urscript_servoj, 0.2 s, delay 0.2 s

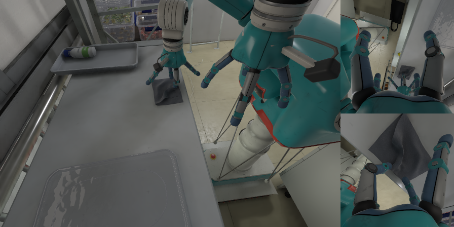R joints 122 38 -95 86 121 -81 150, 464 -50 963, 0 -1 -100, 13 -99 1, 36, tips 0 -25 123, 92 0 112, 0 25 123, -95 0 110. L joints 153 67 -112 104 -39 91 115, 361 198 1115, 0 -1 -100, 50 86 -1, 126, tips 0 73 123, 73 0 123, 0 -73 123, -73 0 123. Torso joints 312. Camera 523 410 1328, -6 -64 -77, -99 12 -2
servoj([2.1311, 0.6571, -1.6495, 1.5073, 2.1171, -1.4143, 2.6253]) # right
rq_move(181) # right
set_thumb([0.000, -0.025, 0.123]) # right
set_index([0.092, 0.000, 0.112]) # right
set_middle([0.000, 0.025, 0.123]) # right
set_ring([-0.095, 0.000, 0.110]) # right
servoj([2.6752, 1.1710, -1.9572, 1.8215, -0.6782, 1.5824, 2.0128]) # left
rq_move(0) # left
set_thumb([0.000, 0.073, 0.123]) # left
set_index([0.073, 0.000, 0.123]) # left
set_middle([0.000, -0.073, 0.123]) # left
set_ring([-0.073, 0.000, 0.123]) # left
set_torso([0.312])

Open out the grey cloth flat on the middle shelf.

servoj([2.1011, 0.6529, -1.6617, 1.5347, 2.0877, -1.3767, 2.6412]) # right
set_index([0.096, 0.000, 0.108]) # right
set_middle([0.000, 0.024, 0.123]) # right
set_ring([-0.096, 0.000, 0.108]) # right
